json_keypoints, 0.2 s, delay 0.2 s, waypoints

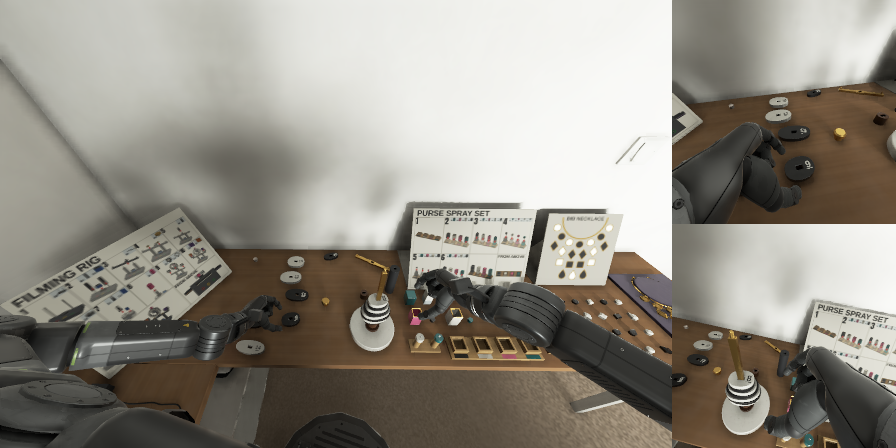R 399 -101 1001, -6 46 -89, 99 12 0, 43, tips 15 7 125, 15 86 125, 7 44 74, -10 40 66, -22 39 59. L 341 279 821, 22 -49 -85, -91 -41 0, 33, tips 15 -14 125, 15 -80 125, 7 -44 74, -10 -41 66, -22 -39 59. Base. Head 15 42. Camera 71 23 1495, 72 20 -66, 26 -97 0
{"right": {"points": [405.5, -156.0, 1107.7, 367.4, -104.7, 1001.3, 430.4, -96.8, 1001.5], "thumb": [15.1, 6.6, 124.6], "index": [14.8, 86.2, 125.5], "middle": [6.5, 43.9, 73.9], "ring": [-9.9, 40.1, 65.8], "little": [-21.5, 39.1, 59.2]}, "left": {"points": [315.4, 337.4, 922.5, 317.1, 268.2, 820.9, 365.6, 289.8, 820.8], "thumb": [15.2, -13.7, 124.6], "index": [14.7, -79.8, 124.9], "middle": [6.6, -43.8, 73.9], "ring": [-9.9, -40.7, 65.6], "little": [-21.6, -39.5, 59.1]}, "base": [0.0, 0.0, 0.000], "head": [0.264, 0.724]}

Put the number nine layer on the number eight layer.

{"right": {"points": [405.9, -157.3, 1107.4, 368.0, -105.1, 1001.4, 431.1, -97.9, 1001.4], "thumb": [15.7, 6.8, 124.6], "index": [14.6, 86.5, 125.4], "middle": [6.5, 43.9, 74.0], "ring": [-9.9, 40.1, 65.9], "little": [-21.3, 39.1, 59.3]}, "left": {"points": [327.7, 330.3, 912.5, 328.9, 261.0, 810.9, 378.3, 283.0, 810.8], "thumb": [15.8, -12.9, 124.6], "index": [14.8, -80.0, 125.0], "middle": [6.6, -43.9, 72.8], "ring": [-10.0, -40.6, 64.9], "little": [-21.7, -39.6, 59.1]}, "base": [0.1, 0.2, -0.001], "head": [0.266, 0.724]}
